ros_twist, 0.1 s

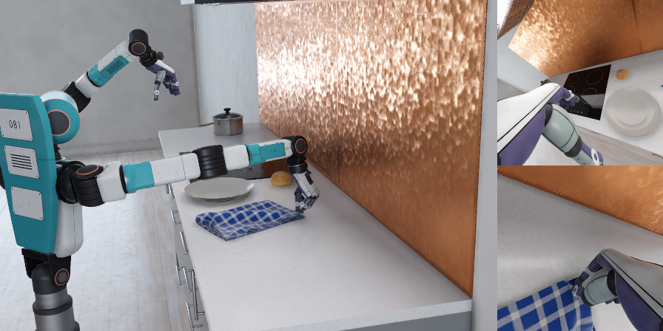R 603 -566 942, -10 42 -90, 20 -88 -43, 0, tips 16 42 123, 17 57 121, 7 34 72, -8 29 64, -17 31 56. L 560 -54 1314, 0 0 -100, -100 0 0, 93, tips 15 10 122, 21 -103 119, 4 -105 123, -13 -106 119, -28 -102 98. Camera -1073 -1524 1615, 79 55 -26, 56 -83 -5

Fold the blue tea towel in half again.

right_twist: {linear: {x: -0.002, y: -0.006, z: -0.008}, angular: {x: 0.00, y: 0.00, z: 0.00}}
right_gripper: {position: 0.000}
right_thumb: {thumb_x: 0.000, thumb_y: 0.000, thumb_z: 0.000}
right_index: {index_x: 0.000, index_y: 0.000, index_z: 0.000}
right_middle: {middle_x: 0.000, middle_y: 0.000, middle_z: 0.000}
right_ring: {ring_x: 0.000, ring_y: 0.000, ring_z: 0.000}
right_little: {little_x: 0.000, little_y: 0.000, little_z: 0.000}
left_twist: {linear: {x: 0.000, y: 0.000, z: 0.000}, angular: {x: 0.00, y: 0.00, z: 0.00}}
left_gripper: {position: 0.093}
left_thumb: {thumb_x: 0.000, thumb_y: 0.000, thumb_z: 0.000}
left_index: {index_x: 0.000, index_y: 0.000, index_z: 0.000}
left_middle: {middle_x: 0.000, middle_y: 0.000, middle_z: 0.000}
left_ring: {ring_x: 0.000, ring_y: 0.000, ring_z: 0.000}
left_little: {little_x: 0.000, little_y: 0.000, little_z: 0.000}
